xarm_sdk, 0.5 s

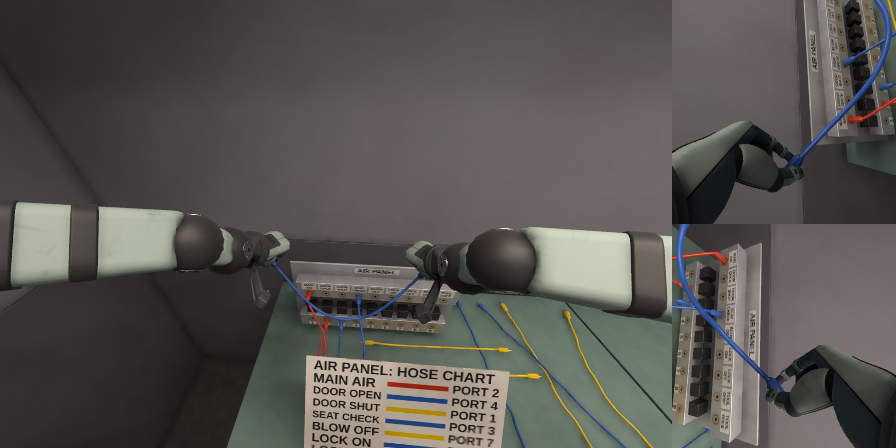R 508 -150 1221, 33 -38 -86, 83 55 7, 3, tips 13 28 104, 13 50 105, 6 38 52, -8 36 47. L 506 197 1224, 34 38 -86, -83 56 -8, 3, tips 13 -27 105, 14 -48 106, 5 -38 53, -8 -36 47. Base. Camera 141 8 1598, 81 9 -58, 11 -99 0
right.set_servo_cartesian([507.6, -149.7, 1220.8, 175.1, 29.8, 121.4])
right.set_gripper_position(29)
right.move_thumb(12.8, 28.4, 104.1)
right.move_index(13.4, 49.7, 105.2)
right.move_middle(5.7, 38.0, 52.3)
right.move_ring(-8.3, 36.1, 46.6)
left.set_servo_cartesian([505.6, 197.5, 1223.7, -174.7, 29.9, -121.2])
left.set_gripper_position(36)
left.move_thumb(13.1, -26.9, 104.9)
left.move_index(13.9, -47.9, 105.7)
left.move_middle(5.0, -37.8, 53.0)
left.move_ring(-8.3, -35.9, 47.2)
base.move(0.0, 0.0, 0.0)

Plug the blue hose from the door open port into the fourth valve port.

right.set_servo_cartesian([506.8, -144.1, 1231.6, 174.8, 30.0, 123.0])
right.set_gripper_position(3)
right.move_thumb(13.6, 39.0, 100.6)
right.move_index(15.2, 39.2, 101.4)
right.move_ring(-8.2, 36.1, 46.5)
left.set_servo_cartesian([507.1, 195.4, 1217.1, -174.9, 29.1, -124.9])
left.set_gripper_position(0)
left.move_thumb(15.1, -39.7, 101.0)
left.move_index(15.7, -35.4, 100.9)
left.move_ring(-8.2, -35.2, 47.8)
